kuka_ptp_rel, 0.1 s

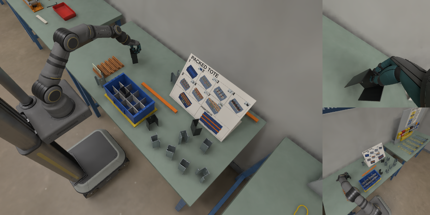R joints -14 44 -2 77 -38 35 67, 639 69 102, 0 0 -100, 89 -46 0, 0, tips 13 35 105, 20 45 105, 4 46 106. Torso joints 585. Base. Camera 78 -789 1031, 36 38 -85, 74 -68 0

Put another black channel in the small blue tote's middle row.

PTP_REL {A1 0.09, A2 -0.54, A3 0.22, A4 -0.15, A5 0.30, A6 0.62, A7 -0.51}
